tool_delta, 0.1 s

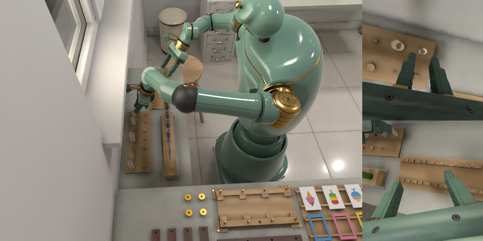R -70 933 969, -54 75 -38, -41 16 90, 66. L -203 1001 792, -42 91 -3, -8 0 100, 23. Base. Camera 1809, 0 81 58, 100 0 0

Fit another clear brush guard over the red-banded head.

R500500500 L500500506500500500500 B500500500
